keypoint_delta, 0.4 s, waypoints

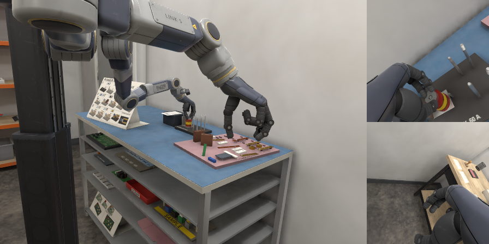R 151 171 576, 1 100 0, 100 -1 0, 49, tips 15 14 125, 24 79 126, 6 78 125, -10 40 67, -22 40 60. L 44 351 1481, 1 100 1, -77 1 -63, 12, tips 18 -35 123, 25 -63 125, 5 -60 125, -10 -43 56, -23 -42 51. Base. Camera 428, 1 25 97, 100 -4 0

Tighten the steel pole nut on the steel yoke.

R500500500496500500505500500t500500500m500499500r500500500l500500499 L502500499499501494498501508t499502500i500498500m500497500r499500500l499500500 B500500500
